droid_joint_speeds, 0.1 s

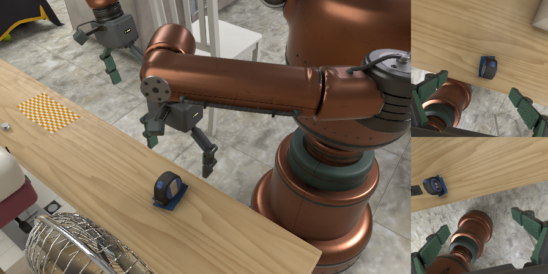R joints 40 100 -18 118 116 -86 36, 501 -418 922, 0 25 -97, 0 -97 -25, 138. L joints 108 10 -73 49 -85 92 -116, 603 -187 889, 1 0 -100, 5 -100 1, 138. Torso joints 256. Camera 971 173 1466, -56 -43 -71, -61 80 -1

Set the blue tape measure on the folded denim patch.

[-0.01, 0.01, 0.00, 0.00, 0.01, 0.01, -0.01, 0.00, -0.11, 0.49, 0.05, 0.89, 0.03, 0.03, 0.40, 0.00, 0.000]
